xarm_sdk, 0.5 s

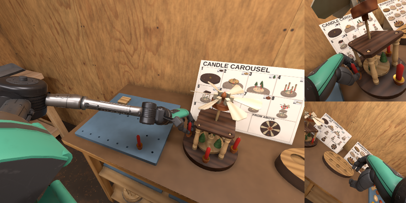R 379 -415 333, 24 8 -97, 92 31 25, 32, tips 15 23 124, 24 71 125, 6 70 125, -10 40 66, -21 39 60. L 510 188 67, 21 -36 -91, -96 10 -26, 4, tips 17 -38 123, 23 -58 125, 5 -57 125, -10 -42 56, -22 -42 51. Base. Head 36 32. Camera 107 53 509, 64 50 -58, 59 -80 -5
right.set_servo_cartesian([378.9, -414.8, 333.4, 165.4, -0.1, 108.7])
right.set_gripper_position(287)
right.move_thumb(15.3, 23.1, 123.9)
right.move_index(24.0, 70.7, 125.3)
right.move_middle(5.9, 70.3, 124.7)
right.move_ring(-9.7, 40.0, 66.4)
right.move_little(-21.0, 38.9, 59.7)
left.set_servo_cartesian([509.7, 187.8, 67.1, -163.9, -18.9, -101.4])
left.set_gripper_position(36)
left.move_thumb(16.8, -38.2, 123.4)
left.move_index(23.4, -57.8, 125.1)
left.move_middle(5.4, -56.7, 124.6)
left.move_ring(-10.5, -42.5, 56.2)
left.move_little(-21.9, -42.0, 51.3)
base.move(0.0, 0.0, 0.0)
head.move(36.5, 31.9)

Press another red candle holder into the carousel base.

right.set_servo_cartesian([379.9, -414.7, 333.2, 165.4, -0.1, 108.7])
right.set_gripper_position(288)
right.move_thumb(15.5, 23.2, 123.9)
right.move_index(24.2, 71.0, 125.4)
right.move_little(-21.6, 38.8, 59.7)
left.set_servo_cartesian([509.1, 187.6, 49.0, -164.3, -19.0, -101.4])
left.set_gripper_position(0)
left.move_thumb(13.0, -44.6, 120.8)
left.move_index(22.6, -53.6, 123.2)
left.move_middle(5.9, -52.6, 122.6)
left.move_ring(-10.7, -42.7, 55.8)
left.move_little(-21.2, -41.3, 52.0)
